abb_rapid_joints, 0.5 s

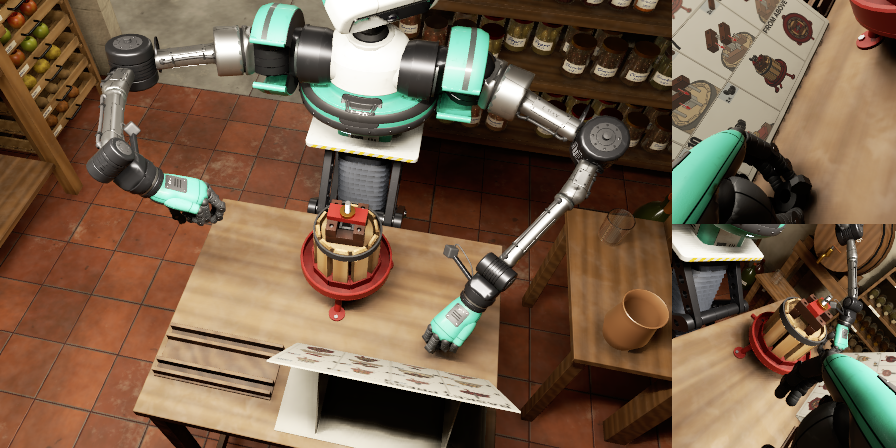R joints 104 67 -92 92 132 -93 -81, 423 -269 271, 0 0 -100, -34 94 0, 46, tips 15 16 124, 24 77 126, 7 77 125, -10 40 66, -21 39 60. L joints 78 73 -102 107 78 -29 -2, 460 256 18, -1 0 -100, -78 62 1, 21, tips 15 -28 124, 24 -63 125, 6 -64 125, -10 -40 61, -21 -40 55. Torso joints 310. Base. Camera 1008 140 1146, -58 -12 -81, -21 98 0
T_ROB_R: MoveAbsJ [104.4,66.8,-91.8,92.4,131.7,-92.8,-80.5], vmax, fine, tool0;
T_ROB_R: g_MoveTo 45.9;
T_ROB_R: Set_thumb [14.9,16.2,124.5];
T_ROB_R: Set_index [23.6,76.9,125.6];
T_ROB_R: Set_middle [6.6,77.3,125.4];
T_ROB_R: Set_ring [-9.7,40.4,65.8];
T_ROB_R: Set_little [-21.5,38.8,59.9];
T_ROB_L: MoveAbsJ [77.9,72.6,-102.1,107.0,77.9,-29.2,-1.6], vmax, fine, tool0;
T_ROB_L: g_MoveTo 20.6;
T_ROB_L: Set_thumb [15.3,-27.8,124.0];
T_ROB_L: Set_index [24.2,-63.0,125.0];
T_ROB_L: Set_middle [6.1,-63.9,125.0];
T_ROB_L: Set_ring [-10.1,-40.1,61.0];
T_ROB_L: Set_little [-20.9,-39.8,55.2];
Set_torso [310.0];
Set_base [0.0,0.0,0.0];

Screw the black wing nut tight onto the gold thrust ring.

T_ROB_R: MoveAbsJ [104.4,66.8,-91.8,92.5,131.7,-92.8,-80.5], vmax, fine, tool0;
T_ROB_R: g_MoveTo 45.8;
T_ROB_R: Set_thumb [15.0,16.3,124.5];
T_ROB_R: Set_index [23.4,77.5,125.5];
T_ROB_R: Set_middle [6.7,76.6,125.3];
T_ROB_R: Set_ring [-9.7,40.2,65.1];
T_ROB_R: Set_little [-21.3,38.7,59.9];
T_ROB_L: MoveAbsJ [78.3,73.1,-101.7,107.6,78.2,-30.0,-1.6], vmax, fine, tool0;
T_ROB_L: g_MoveTo 5.6;
T_ROB_L: Set_thumb [16.3,-41.0,120.9];
T_ROB_L: Set_index [23.1,-56.9,123.9];
T_ROB_L: Set_middle [5.8,-56.8,122.9];
T_ROB_L: Set_ring [-10.0,-41.0,57.3];
T_ROB_L: Set_little [-21.3,-40.8,51.8];
Set_base [0.1,0.1,0.0];
